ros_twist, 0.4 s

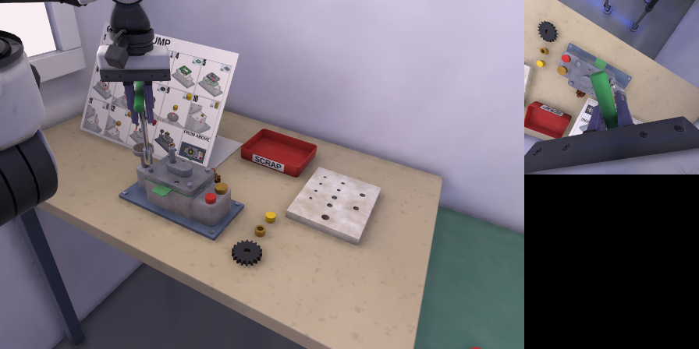R 559 119 210, -1 -1 -100, -67 74 0, 16. Base. Camera 124 -335 517, 74 34 -58, 46 -88 7

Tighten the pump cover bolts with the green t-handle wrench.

twist: {linear: {x: 0.002, y: -0.001, z: -0.014}, angular: {x: -0.01, y: 0.00, z: 0.00}}
gripper: {position: 0.000}
cmd_vel: {linear: {x: 0.000, y: 0.000}, angular: {z: 0.000}}
